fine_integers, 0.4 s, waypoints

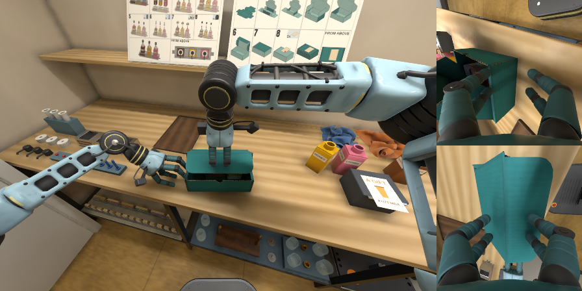R 441 -5 181, 22 -1 -98, -98 1 -22, 58, tips 18 -38 131, 19 37 131, -19 37 131, -19 -38 131. L 442 142 60, 1 -69 -73, 0 73 -69, 58, tips 19 37 131, 19 -37 131, -19 -37 131, -19 37 131. Base. Head 0 43. Camera 133 0 496, 73 0 -68, 0 -100 0
44076,-504,18111,-20951,21184,-2405,5813,1838,-3752,13088,1857,3681,13089,-1857,3685,13120,-1857,-3751,13109,44161,14173,5956,5,29130,-11613,5777,1860,3681,13111,1857,-3716,13099,-1857,-3716,13113,-1857,3741,13135,0,0,0,-19,7501

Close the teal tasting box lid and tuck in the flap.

44396,-536,14806,-20947,21184,-2350,5847,1813,-3791,13100,1857,3781,13089,-1857,3737,13176,-1857,-3720,13108,44139,14178,4969,-7,29353,-11220,4262,1859,3678,13115,1857,-1941,12908,-1857,-2243,13010,-1857,3818,13058,0,1,0,-28,7503
